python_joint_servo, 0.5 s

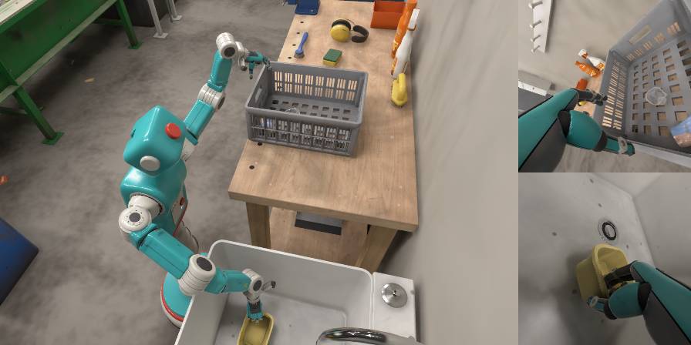R joints 82 24 -130 62 69 -55 127, 399 -195 629, -9 18 -98, 37 -91 -20, 12, tips 10 18 82, 12 41 83, 2 39 83, -8 35 81, -19 37 72. L joints 133 74 -53 75 47 -116 12, 269 449 1123, 13 12 -98, -75 -63 -18, 60, tips 10 4 82, 16 -65 83, 4 -66 83, -7 -27 43, -14 -26 39. Torso joints 252. Camera 548 -521 1802, -20 61 -77, 97 25 -5
right.servo_j([1.424, 0.418, -2.261, 1.074, 1.200, -0.956, 2.216])
right.gripper.move(0.012)
right.move_thumb(0.010, 0.018, 0.082)
right.move_index(0.012, 0.041, 0.083)
right.move_middle(0.002, 0.039, 0.083)
right.move_ring(-0.008, 0.035, 0.081)
right.move_little(-0.019, 0.037, 0.072)
left.servo_j([2.314, 1.293, -0.919, 1.310, 0.828, -2.019, 0.206])
left.gripper.move(0.060)
left.move_thumb(0.010, 0.004, 0.082)
left.move_index(0.016, -0.065, 0.083)
left.move_middle(0.004, -0.066, 0.083)
left.move_ring(-0.007, -0.027, 0.043)
left.move_little(-0.014, -0.026, 0.039)
torso.move(0.252)

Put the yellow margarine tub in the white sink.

right.servo_j([1.586, 0.606, -2.116, 1.433, 1.096, -1.213, 2.244])
right.gripper.move(0.039)
right.move_thumb(0.010, 0.007, 0.082)
right.move_index(0.013, 0.055, 0.083)
right.move_middle(0.002, 0.054, 0.083)
right.move_ring(-0.009, 0.055, 0.080)
right.move_little(-0.018, 0.056, 0.072)
left.servo_j([2.318, 1.289, -0.918, 1.305, 0.825, -2.020, 0.202])
left.move_thumb(0.010, 0.005, 0.082)
torso.move(0.251)
